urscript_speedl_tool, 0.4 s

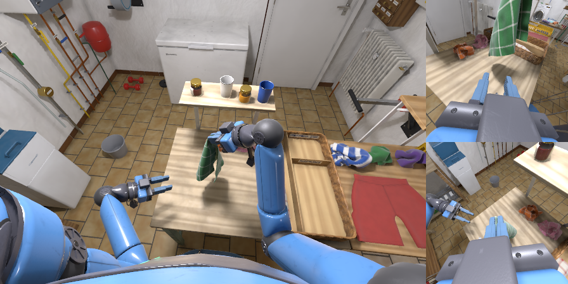R 2 511 384, -60 67 44, 59 0 81, 5. L -190 728 314, 85 36 38, 41 -1 -91, 36. Base. Head 6 54. Camera 918, 0 81 58, 100 0 0

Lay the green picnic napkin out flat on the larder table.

speedl(in_tool([0.002, 0.014, 0.002, -0.37, 0.00, 0.34]), a=5) # right
rq_move(247) # right
speedl(in_tool([0.033, 0.008, 0.031, -0.06, 0.20, 0.01]), a=5) # left
rq_move(158) # left
set_base([0.000, 0.000, 0.000])
set_head([0.00, 0.00])
